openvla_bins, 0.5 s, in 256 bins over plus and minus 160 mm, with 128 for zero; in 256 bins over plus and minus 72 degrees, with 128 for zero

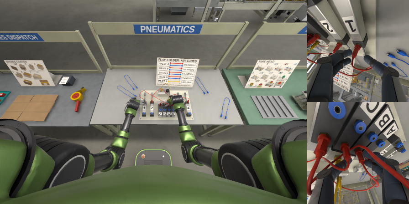R 115 14 974, -48 27 84, -69 47 -55, 28, tips 0 -23 146, 12 22 147, -12 22 147. L -111 -9 975, 44 -11 89, -89 -17 42, 28, tips 0 23 146, 12 -22 147, -12 -24 146. Base. Head 0 60. Camera 936, 0 -50 -87

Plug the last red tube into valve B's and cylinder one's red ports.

149 119 95 128 128 128 53 128 129 128 128 128 128 128 127 128 98 132 95 126 136 74 54 128 127 128 128 128 128 128 132 128 128 128 128 128 128
